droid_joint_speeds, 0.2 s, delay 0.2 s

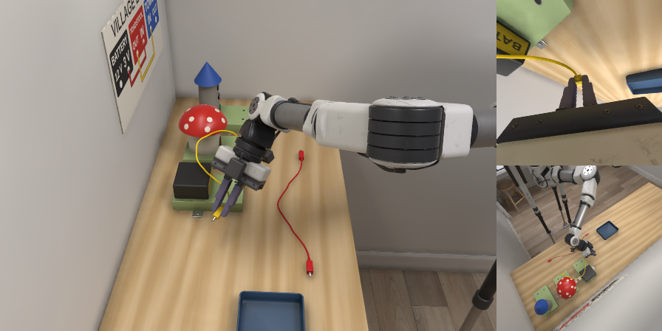R joints -39 105 114 101 -66 -81 39, 826 52 81, 36 50 -79, -92 34 -20, 12. Torso joints 645. Base. Camera 654 736 763, 13 -77 -63, -99 -16 0

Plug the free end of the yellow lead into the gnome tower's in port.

[-0.08, -0.01, -0.16, 0.34, 0.00, -0.13, -0.59, 1.00, 0.000, 0.000, 0.000, 0.00]
